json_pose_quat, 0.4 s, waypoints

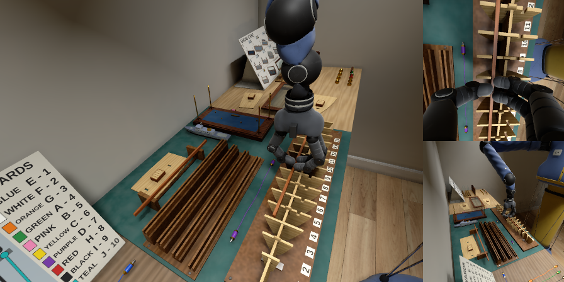R 543 -119 88, -7 2 -100, -98 20 8, 0, tips 0 -13 160, 15 9 161, -15 9 161. Base. Camera 571 337 509, 34 -73 -59, -93 -34 -12
{"arm": {"position": [0.543, -0.119, 0.088], "rotation": [0.022, 0.632, -0.774, -0.031], "gripper": 0.000, "thumb": [0.000, -0.013, 0.160], "index": [0.015, 0.009, 0.161], "middle": [-0.015, 0.009, 0.161]}, "base": [0.000, 0.000, 0.000]}

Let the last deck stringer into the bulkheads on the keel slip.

{"arm": {"rotation": [0.022, 0.629, -0.776, -0.030], "gripper": 0.016, "thumb": [0.000, -0.021, 0.159], "index": [0.015, 0.019, 0.160], "middle": [-0.015, 0.019, 0.161]}, "base": [0.000, 0.000, -0.001]}
